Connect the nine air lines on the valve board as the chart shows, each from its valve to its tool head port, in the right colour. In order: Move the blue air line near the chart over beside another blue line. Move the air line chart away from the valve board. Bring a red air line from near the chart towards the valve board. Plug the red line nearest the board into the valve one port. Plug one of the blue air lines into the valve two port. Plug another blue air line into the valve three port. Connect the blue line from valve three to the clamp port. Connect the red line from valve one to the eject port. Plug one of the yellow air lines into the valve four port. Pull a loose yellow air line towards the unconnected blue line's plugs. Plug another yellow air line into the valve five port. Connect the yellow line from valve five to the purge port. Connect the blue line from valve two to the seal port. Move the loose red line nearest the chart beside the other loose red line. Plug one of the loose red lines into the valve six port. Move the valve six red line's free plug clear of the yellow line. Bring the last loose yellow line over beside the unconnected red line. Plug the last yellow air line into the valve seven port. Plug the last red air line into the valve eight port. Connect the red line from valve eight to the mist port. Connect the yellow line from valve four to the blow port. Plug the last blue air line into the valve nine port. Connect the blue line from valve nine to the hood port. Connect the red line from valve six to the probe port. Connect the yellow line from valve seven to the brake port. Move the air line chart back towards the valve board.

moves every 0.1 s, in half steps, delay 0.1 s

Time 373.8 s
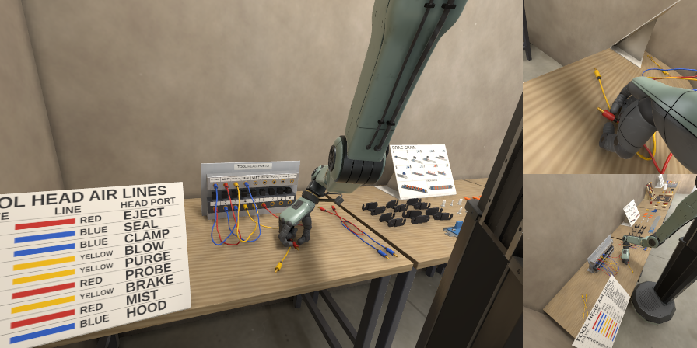C519 R535623422505599486410498457010t522536629i523578630m508552590r487548580e551531371

hold
hold
Ri500497501
Rt500502500i500500501
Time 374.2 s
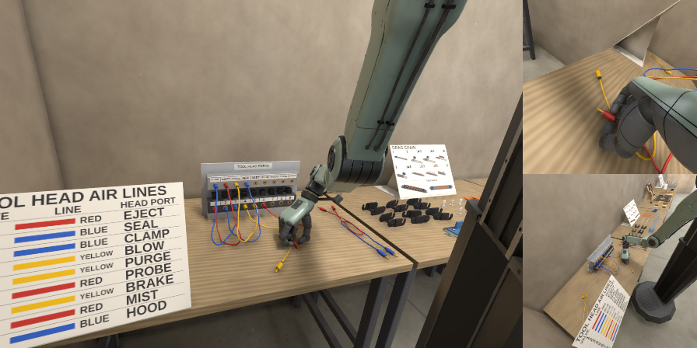C519 R535622422506599486410499456010t522536629i523577630m508552590r487548580e551531371

Rt500504500
hold
Rt500503500
Ri500500501
